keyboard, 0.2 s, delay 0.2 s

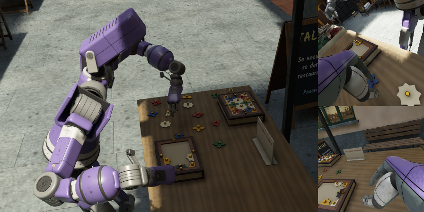R -58 923 1070, -2 70 71, 100 0 2, 15, tips 15 26 124, 15 68 125, 6 44 74, -10 40 66. L -18 1036 1659, 0 100 0, 21 0 98, 12, tips 15 -28 125, 15 -65 125, 6 -44 74, -10 -40 66. Base. Camera 1135, -4 51 86, 100 9 0

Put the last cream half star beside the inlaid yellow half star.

R> x1 L> a8 f10 w40 q5 x1
